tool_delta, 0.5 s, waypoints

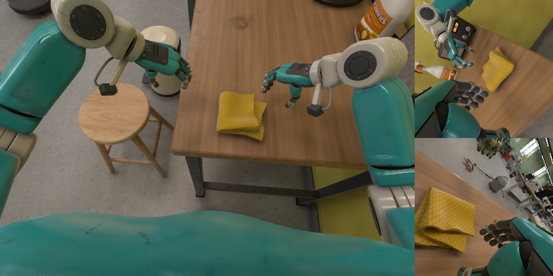R 140 340 248, -6 100 1, -74 -5 67, 43, tips 10 4 82, 14 57 83, 2 57 83, -9 57 80, -18 58 72. L -69 303 249, -1 99 17, -100 0 -2, 42, tips 10 -5 82, 14 -57 83, 3 -57 83, -8 -57 80, -18 -58 72. Camera 414, 0 91 41, 100 0 0

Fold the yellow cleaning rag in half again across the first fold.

R486479493505504505499t500500500i500501500m500500500r500500500l500500500 L500500500500500500501t500501500i500499500m499500500l500499499
